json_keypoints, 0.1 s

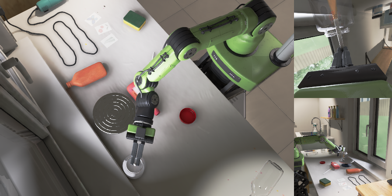R 678 140 905, 73 67 -14, -67 74 0, 7. Camera 770 257 1844, -26 -28 -92, -80 60 5
{"arm": {"points": [589.5, 59.8, 921.2, 686.7, 129.6, 904.6, 668.4, 149.8, 904.6]}}

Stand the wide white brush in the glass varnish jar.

{"arm": {"points": [589.5, 59.8, 921.4, 684.3, 132.3, 904.8, 670.8, 147.1, 904.8]}}
